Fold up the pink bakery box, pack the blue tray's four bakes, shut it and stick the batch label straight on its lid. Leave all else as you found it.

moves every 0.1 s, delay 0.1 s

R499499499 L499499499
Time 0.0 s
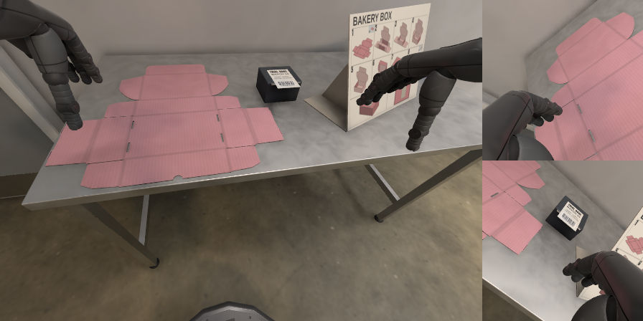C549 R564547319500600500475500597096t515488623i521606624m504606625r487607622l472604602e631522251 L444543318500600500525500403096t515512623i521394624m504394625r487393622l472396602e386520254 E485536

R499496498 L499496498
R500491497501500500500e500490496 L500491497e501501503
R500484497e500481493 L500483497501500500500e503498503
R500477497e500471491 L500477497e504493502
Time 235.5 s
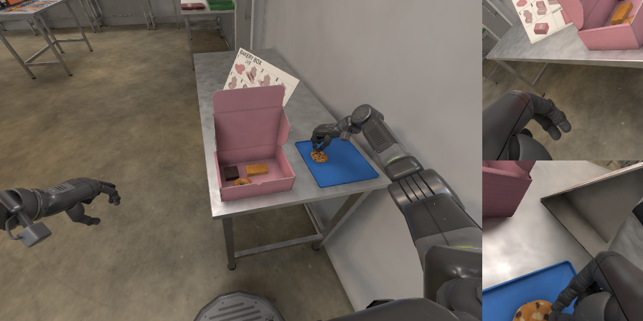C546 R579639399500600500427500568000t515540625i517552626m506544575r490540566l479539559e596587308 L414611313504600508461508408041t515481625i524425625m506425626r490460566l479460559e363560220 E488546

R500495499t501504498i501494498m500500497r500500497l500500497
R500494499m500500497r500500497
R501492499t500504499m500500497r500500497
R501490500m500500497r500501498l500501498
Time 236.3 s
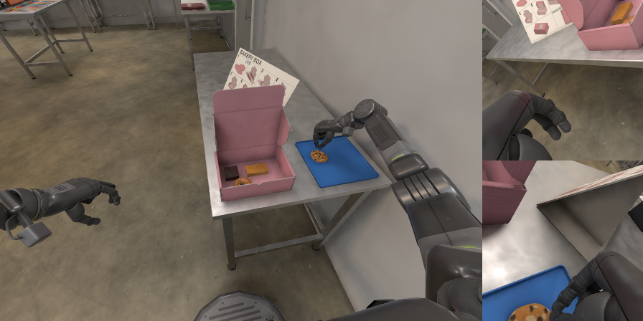C546 R580634399500600500427500568000t515540624i517551625m506544568r490541561l478540555e597585308 L414611313504600508461508408041t515481625i524425625m506425626r490460566l479460559e363560220 E488546

hold
hold
Ri501496499
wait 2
R499499499
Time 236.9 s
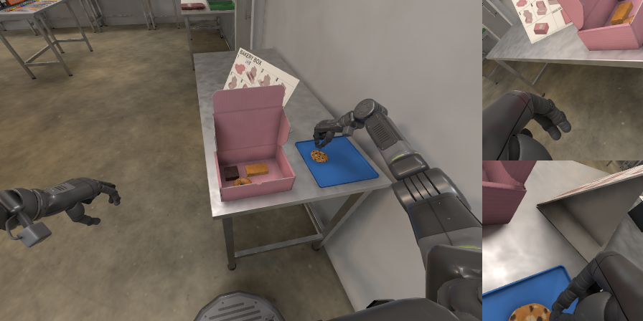C546 R580634399500600500427500568000t515540625i517551626m506544568r490541561l478540555e597585308 L414611313504600508461508408041t515481625i524425625m506425626r490460566l479460559e363560220 E488546

hold
hold
hold
R496497503t500501499i500499500
R492496506t500486502i499516503m500500502r500500501l500500501
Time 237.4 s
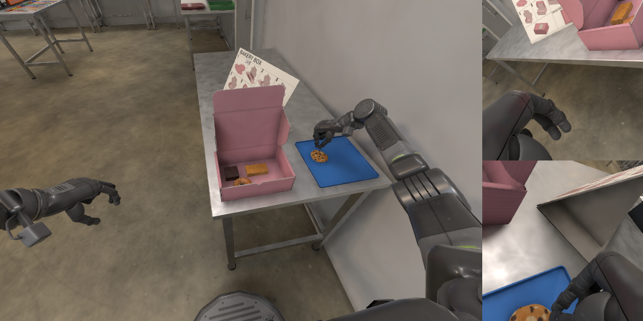C546 R579634399500600500427500568000t515539625i517551626m506544568r490541561l478540555e597585308 L414611313504600508461508408041t515481625i524425625m506425626r490460566l479460559e363560220 E488546

R492496506t500465501i498538502m500500505r500499503l500500502
Rt500457500i498541501m500500506r500498503
Ri499535497r500499503l500500502
Rr500500502
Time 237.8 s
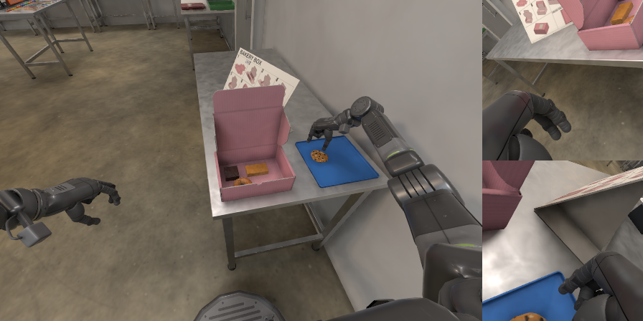C546 R577633401500600500427500568052t515499626i515589628m506544574r490539564l478540557e596585310 L414611313504600508461508408041t515481625i524425625m506425626r490460566l479460559e363560220 E488546

Rl500500501
Rt501500499i500505498r500501501
Rl500499501
hold
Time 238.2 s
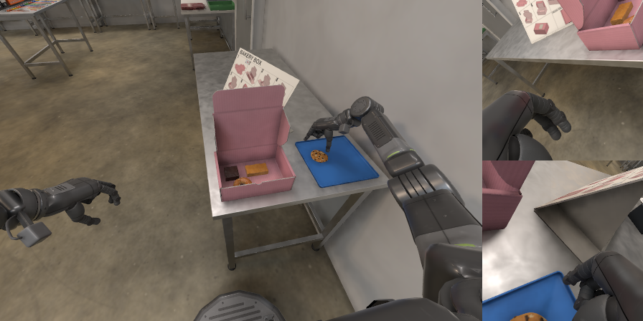C546 R577633401500600500427500568059t515495625i515594627m506544575r490540566l478540558e595585310 L414611313504600508461508408041t515481625i524425625m506425626r490460566l479460559e363560220 E488546

hold
Rt500499500l501500501
hold
Rl501500501
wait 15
R505503495500512500500
R509507491500524500500
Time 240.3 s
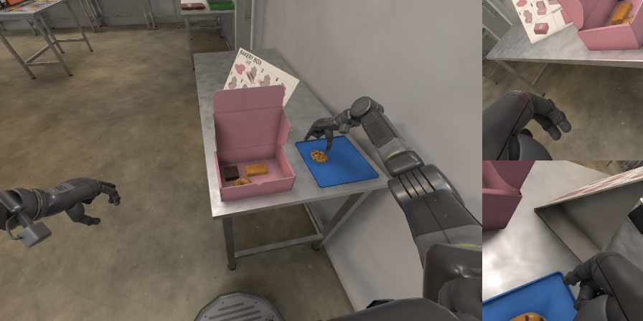C546 R577633400500600500430500571059t515495624i515594627m506544575r490540566l479539560e597586308 L414611313504600508461508408041t515481625i524425625m506425626r490460566l479460559e363560220 E488546

R513509488500531500500
R511508489501530500500
R509511490501525500500
R506515493500518500500
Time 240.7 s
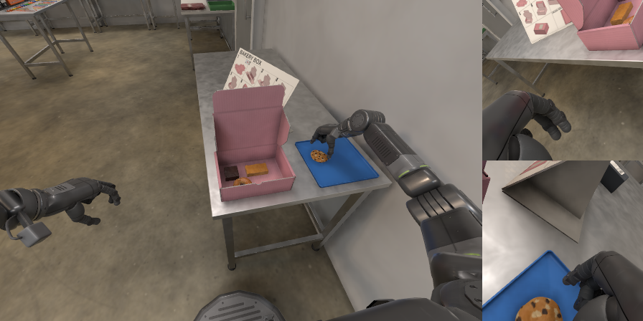C546 R582638396500600501462500593059t515495624i515594627m506544575r490540566l479539560e605590298 L414611313504600508461508408041t515481625i524425625m506425626r490460566l479460559e362560220 E488546

R504517496500510500500
R501517499
R500515499500501500500
R500511500
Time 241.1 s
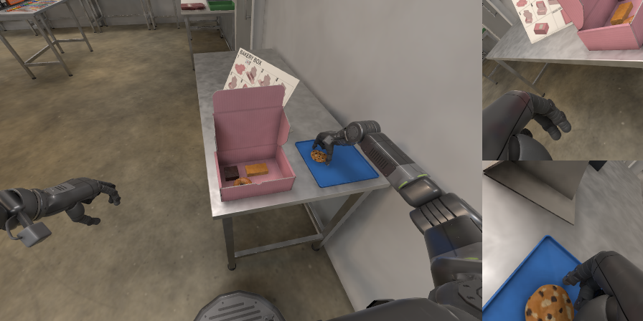C546 R583644395500600500471500596059t515495624i515594627m506544575r490540566l479539560e605592296 L414611313504600508461508408041t515481625i524425625m506425626r490460566l479460559e363560220 E488546

R500506499
Rt500502500i500507498
Rt500507501i500502499m500500499r500500499l500500499
Rt500511502i500497501m500500497r500500497l500500497
Rt500513502i500494501
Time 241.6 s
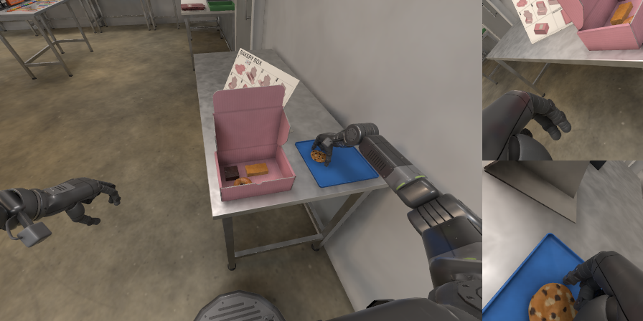C546 R583645396500600501471499596059t515495624i515595627m506544574r490540565l479540559e605593297 L414611313504600508461509408041t515481625i524425625m506425626r490460566l479460559e363560220 E488546

Rt500514502m500500497r500500497
Rm500500497r500500497l501501498
Ri501495501m500500497l501501498
Rm500500497r500500497l501501498
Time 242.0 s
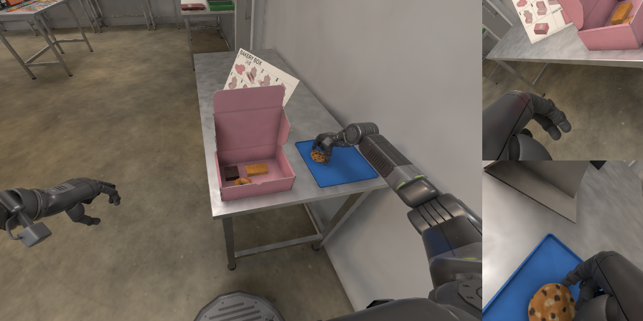C546 R583644396500600501471500596052t514501625i515592627m506544570r490540562l479540556e605593297 L414611313504600508461509408041t515481625i524425625m506425626r490460566l479460559e363560220 E488546

Rm500500497r500500497l500500498
Rm500500497l500500498
Rt501508500m500500497r500501497l500500498
Rt501510500i500495500m500500497l500500498
